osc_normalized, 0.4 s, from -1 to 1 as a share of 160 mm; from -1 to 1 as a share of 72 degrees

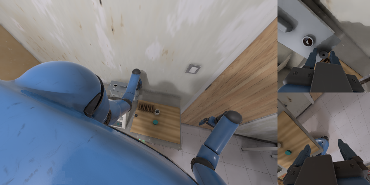R 547 -251 216, 0 0 -100, 0 -100 0, 94. L 541 428 155, -1 1 -100, 81 -59 -2, 44. Base. Head 38 55. Camera 87 44 936, 45 35 -82, 62 -79 0

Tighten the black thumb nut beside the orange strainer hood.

[0.000, 0.000, 0.000, 0.000, 0.000, 0.000, -1.00, 0.002, 0.000, -0.003, 0.000, 0.000, 0.000, 0.19, 0.000, 0.000, 0.000, 0.000, 0.000]
